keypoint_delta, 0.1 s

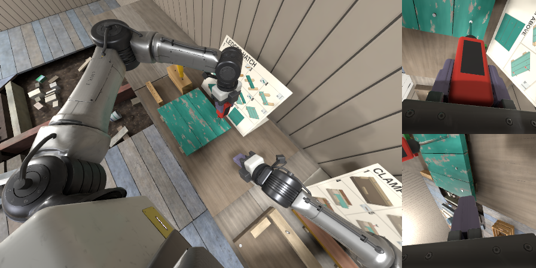R 144 504 105, -39 71 59, 39 71 -59, 0. L 96 458 313, 7 99 -11, 83 0 55, 42. Base. Head 41 68. Camera 709, 0 93 38, 100 0 0

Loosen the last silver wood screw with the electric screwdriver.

R500500500 L500507500490500494509500506 B500500500
